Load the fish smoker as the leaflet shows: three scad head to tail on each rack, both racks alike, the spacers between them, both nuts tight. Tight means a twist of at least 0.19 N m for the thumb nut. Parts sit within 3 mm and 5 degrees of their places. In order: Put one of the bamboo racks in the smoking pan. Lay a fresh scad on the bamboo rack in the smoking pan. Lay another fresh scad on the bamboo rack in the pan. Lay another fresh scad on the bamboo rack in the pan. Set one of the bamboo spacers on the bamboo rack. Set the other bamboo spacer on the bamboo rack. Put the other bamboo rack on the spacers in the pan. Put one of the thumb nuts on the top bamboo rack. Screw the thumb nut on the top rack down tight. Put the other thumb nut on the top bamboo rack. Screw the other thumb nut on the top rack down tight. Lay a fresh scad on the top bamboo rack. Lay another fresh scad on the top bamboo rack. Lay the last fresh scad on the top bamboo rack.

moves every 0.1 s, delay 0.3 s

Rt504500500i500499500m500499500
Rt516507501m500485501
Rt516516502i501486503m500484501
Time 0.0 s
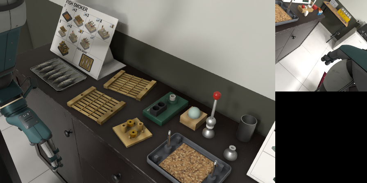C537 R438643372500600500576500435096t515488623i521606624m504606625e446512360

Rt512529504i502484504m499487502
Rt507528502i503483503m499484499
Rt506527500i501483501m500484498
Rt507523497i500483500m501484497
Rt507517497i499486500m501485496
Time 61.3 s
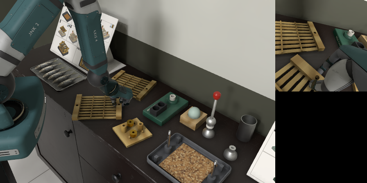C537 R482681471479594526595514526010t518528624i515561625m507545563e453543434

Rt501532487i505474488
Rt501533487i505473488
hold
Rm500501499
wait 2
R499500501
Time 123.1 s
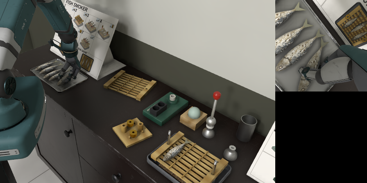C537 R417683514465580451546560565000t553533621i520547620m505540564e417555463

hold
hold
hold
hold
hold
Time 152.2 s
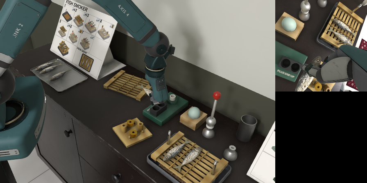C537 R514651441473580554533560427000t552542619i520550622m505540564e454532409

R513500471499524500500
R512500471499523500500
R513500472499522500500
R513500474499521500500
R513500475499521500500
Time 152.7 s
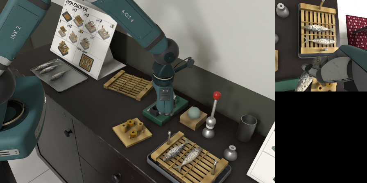C537 R524650426502580560494560420000t552542619i520550622m505540564e456532403

R513500475499521500500
R513501474499520500500
R514501474499520500500
R514501474499519500500
R514502475500517500500
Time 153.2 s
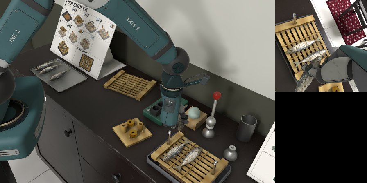C537 R532650411525581554463559429000t552542619i520550622m505540564e459534397

R512506476500514500500
R511509477500512500500
R510511478500509500500
R508513479500507500500
R507516482500505500500
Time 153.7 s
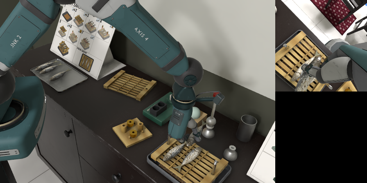C537 R540652396540581543442559444000t552542619i520550622m505540564e464538392

R506518485500504500500
R504520490500504500500
R503522495
R501523499
R500522500
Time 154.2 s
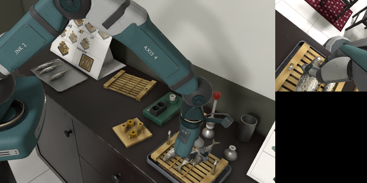C537 R544661386544581538435558451000t552542619i520550622m505540564e471545388

R499513501
hold
hold
hold
R499502499
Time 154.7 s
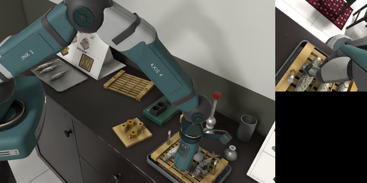C537 R545671386545581537435558452000t552542619i520550622m505540564e474549388

R497503499500499500500
R496504500500498500500
R497505500
R499506500500499500500
R500505499
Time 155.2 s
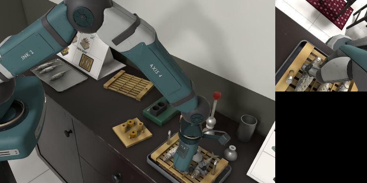C537 R544672385544581538435558451000t552542619i520550622m505540564e474549387

hold
hold
hold
Rt505496498i500499500
Rt505498497i500499500
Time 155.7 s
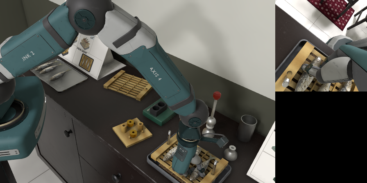C537 R543674385544581538436558450000t552542619i520550622m505540564e475550387

Rt505498497i500499500
Rt505497497
Rt504493499i500501500
Rt499493503
Rt496494504
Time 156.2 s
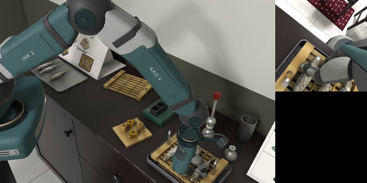C537 R543674385544581538436558450000t558540615i520549622m505540564e475550387

Rt495497503
Rt496499502
Rt499500501
hold
Rt499499500
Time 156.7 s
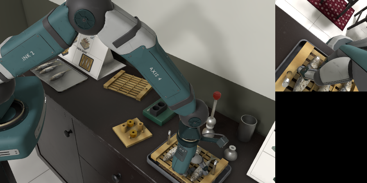C537 R543674385544581538436558450000t555532619i520550622m505540564e475550387

Rt498508500
Rt498507500
hold
Rt500508499
Rt499509498
Rt499511497
Rt499509497
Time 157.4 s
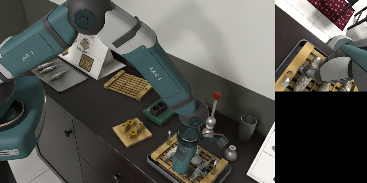C537 R543674385544581538436558450000t554537619i520550622m505540564e475550387

Rt499507498
R500501500t499504498
Rt500500499
Rt500497500
Rt501495500
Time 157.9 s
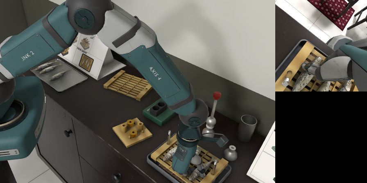C537 R543674385544581538436558450000t555544617i520551622m505540564e475550387

Rt501495501
Rt501497500
R499500501t499501500
Rt497503501
R499499502
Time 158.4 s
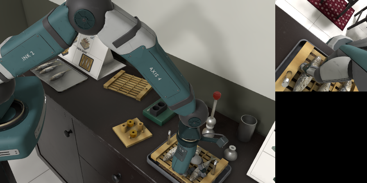C537 R543674385544581538436558450000t556539617i520550622m505540564e475551387

R498499502t497504500
R498500502t499506499
R498500502t499506498
hold
Rt500503499
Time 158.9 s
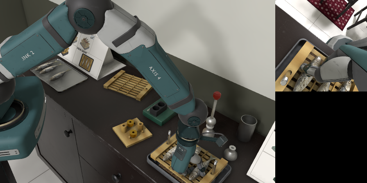C537 R543674386544581538436558450000t555542618i520550622m505540564e475550388

Rt500500499
Rt501498500
Rt501496500
hold
R500501500t501496500
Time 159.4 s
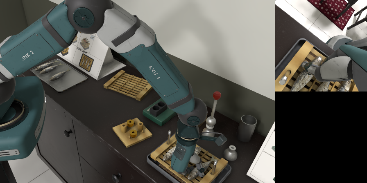C537 R543674386544581538436558450000t556545616i520550622m505540564e475550388

Rt498501500
R501501499
Rt498503500
R501501499t499504500
Rt499506498
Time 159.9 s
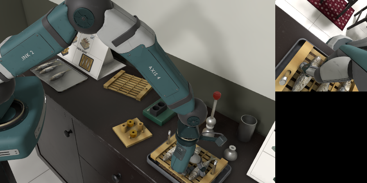C537 R543674386544581538436558450000t557541616i520549621m505540564e475550388

Rt499505498
R500501499t500503499
hold
hold
Rt494496503
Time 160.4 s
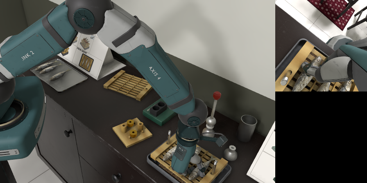C537 R543674386544581538436558450000t556544616i520550622m505540564e475550387

Rt493493504
Rt493491505
Rt493492504
Rt493497503
Rt494501501
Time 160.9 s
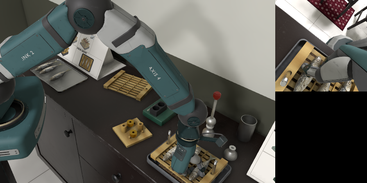C537 R543674385544581538436558450000t553539618i520550622m505540564e475550387

Rt497505500i500499500
R500500501t499505499
Rt500506498i500498499
hold
hold
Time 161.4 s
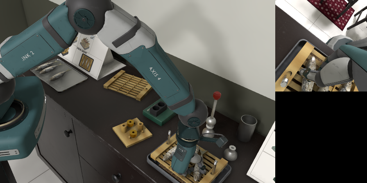C537 R543674385544581538436558450000t550533621i520550622m505540564e475550387

hold
hold
R500499500
R499498500
R499498500
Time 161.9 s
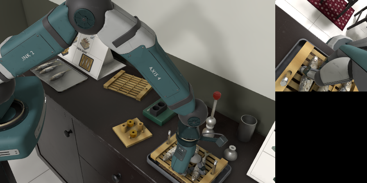C537 R543674386544581538436558450000t552536619i520550622m505540564e475550387

hold
hold
R500499500500502501500
R500499500500505502500
R500500501500506503500
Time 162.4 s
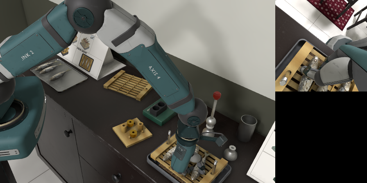C537 R543673386544581538436558450000t552537619i520550622m505540564e475550387

R500500501500506504500
R501500501500507504500
R501500501500507504500
R501499501500506504500
R500499501500505503500
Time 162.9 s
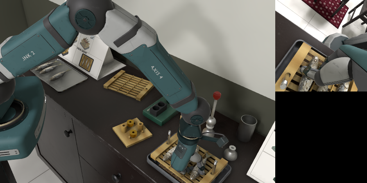C537 R542673386543584534428554456000t552537619i520550622m505540564e476551388

hold
R500500500500501500500
hold
Rt497501500
Rt505495498i500501500
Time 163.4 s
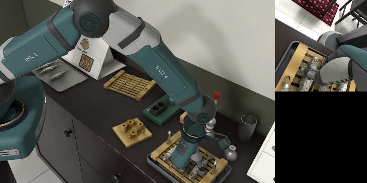C537 R543673386541586530422550462000t552537619i520550622m505540564e477553388

Rt505496498i500501500
Rt505495498i500499500
Rt503495500i500499500
hold
Rt500497501
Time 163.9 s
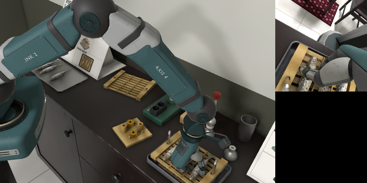C537 R543673386542586529422550463000t555534617i520550621m505540564e477553388

Rt499499501
Rt498500501
hold
hold
Rt499500501
hold
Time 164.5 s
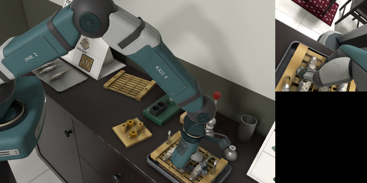C537 R543673386542586529422550463001t555529619i520549621m505540564e477553388

hold
R500496500t499500501
R499492500
R498489499500499500500
R498489497500498499500
R497493493501495498500
R496496489501492496500
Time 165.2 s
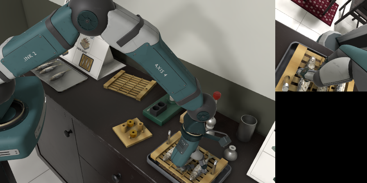C537 R542670386542586530422551462001t554529620i520549621m505540564e475551388

R495498487501491495500
R496499487501491496500
R498500487500491496500
R499502486500492496500
R501503486500492496500
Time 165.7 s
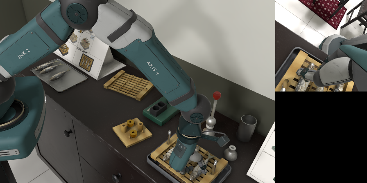C537 R540668381543583537432556453001t554529620i520549621m505540564e472547385

R502504488500493497500
R502507491500495498500
R501509495500497498500
R500510498500498499500
R500509499
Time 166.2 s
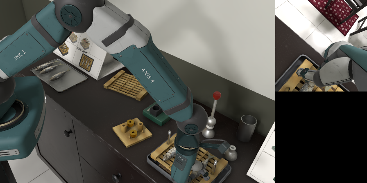C537 R541670374542580543443560444001t554529620i520549621m505540564e472547381

hold
R500502500
hold
hold
R501500499
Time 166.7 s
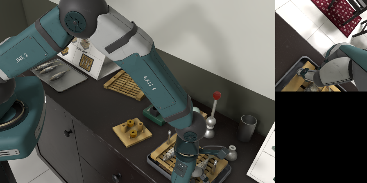C537 R541674374542580543444560443001t554529620i520549621m505540564e473549380

R502500499
R502500499
R502500499
R502500498
R501500498
hold
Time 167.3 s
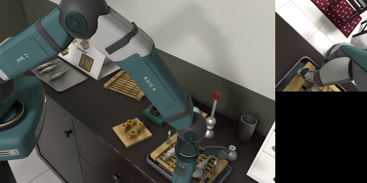C537 R542674373542580543444560443001t554529620i520549621m505540564e474550380

hold
R501500499
hold
R501501499
R501500499
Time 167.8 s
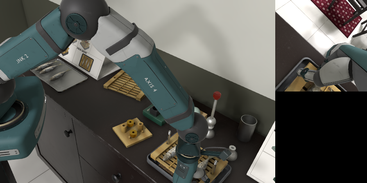C537 R542674372542580543444560443001t554529620i520549621m505540564e474550380

R501500498
hold
hold
hold
R499500501
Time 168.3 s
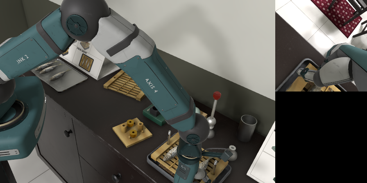C537 R543674372542580543444560443001t554529620i520549621m505540564e474550380

R498499502
R498493502
R498486501500499500500
R496483501500496499500
R493483501500493498500
R489484502499489498500
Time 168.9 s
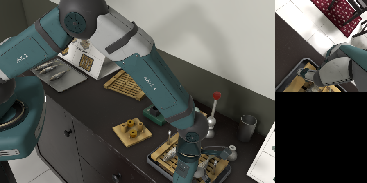C537 R542671372542580543444560443001t554529620i520549621m505540564e472548380

R486485502499486498500
R486487502499487498500
R488490502499489498500
R493494501499493499500
hold
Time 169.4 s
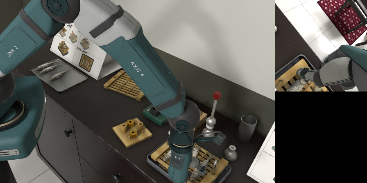C537 R536662374535579550460562432001t554529620i520549621m505540564e465540381

hold
hold
R496499504500495499500t471496505i497522504m501502508
R493497508499490498500t465494505
R491496509499488497500i497518503m501502507
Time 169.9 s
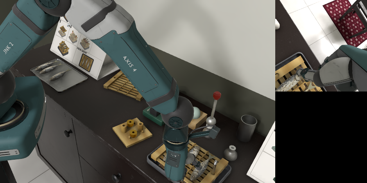C537 R534661374533579552465562430001t554529620i520549621m505540564e463538381

R491496509499488497500i497506501m500502504
R491496510498487497500t492499499i498501500
R490496511498487498500
R490495512498486498500
R489495512498485497500
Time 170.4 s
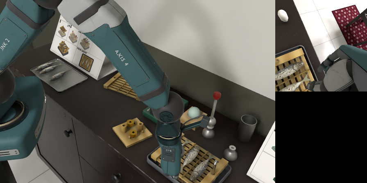C537 R529659379525579557484561422019t519523625i515571626m506543573e459534383

R489495512498485497500
R488495512497485497500
R489495513497485496500
R489495513497485497500
R489494514497484497500
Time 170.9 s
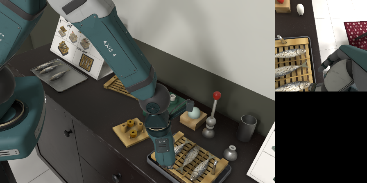C537 R522656385513580558510558419019t515523624i515570625m506543574e453530386

R490495515497483496500
R490497517497483496500
R492498518497484497500
R493500519497484497500
R494502520497483496500
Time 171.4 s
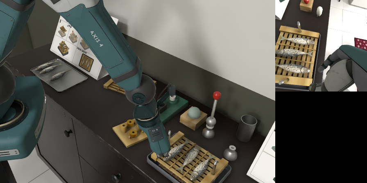C537 R516654393501583556539551423019t515523624i515570625m506543574e447526389

R495502521496483496500
R494501522496483496500
R494501521497484496500
R494502521497484496500
R494503521496484496500
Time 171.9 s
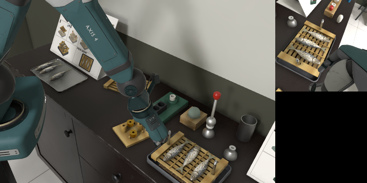C537 R512655403490587548565542437019t515523624i515570625m506543574e445525393

R494502521496484496500
R494501521496484496500
R494501522497484496500
R495502521497485496500
R495503521497485496500
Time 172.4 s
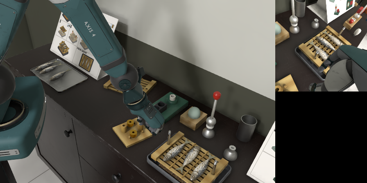C537 R508656413484591537585532458019t515523624i515570625m506543574e444524397

R495505521497486496500
R495508521497486496500
R496510522497486496500
R497511522497487497500
R497513522498488497500
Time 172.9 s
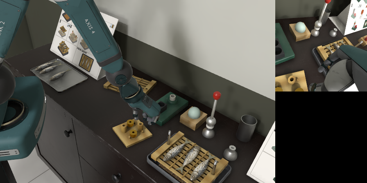C537 R505658424482595526596523482019t515523624i515570625m506543574e445525402

R497515521498488496500
R498518517498490497500
R499518513499493498500
R500512508
hold
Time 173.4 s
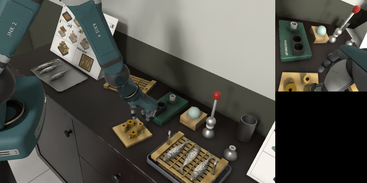C537 R504666434483597517598517504019t515523624i515570625m506543574e452530408

R499500500500500500500
R499499500
R500500500
R501504500
R500508499
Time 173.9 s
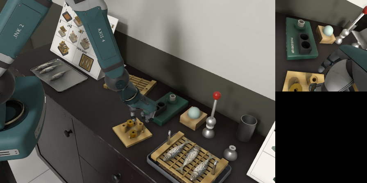C537 R504669436483597516598516507019t515523624i515570625m506543574e454532410

R500510499
R500512500
R500511500
R499509499
R499505499
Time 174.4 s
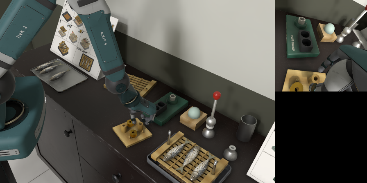C537 R504674436483597516598516507019t515523624i515570625m506543574e458535411

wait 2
R500500500
Rt500505500i500495500
hold
Ri500495500
Rt500504500i500495500
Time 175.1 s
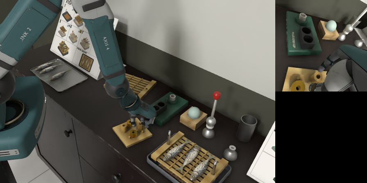C537 R503676436483597516598516507018t515523624i515570625m506543574e460537412

Rt500503500i500495500
Rt500503500i500495500
Rt500503500i501494500
Rt500502500i500497499
Rt500506499i501494498m500500498
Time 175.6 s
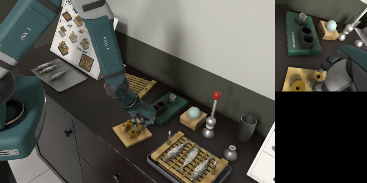C537 R503676436483597516598516507009t515529624i515563626m506543574e460537412

Rt501510497i501491496m500500497
hold
Rt501512497i501490497m500500497
Rt501511497m500500497
Rm500500497
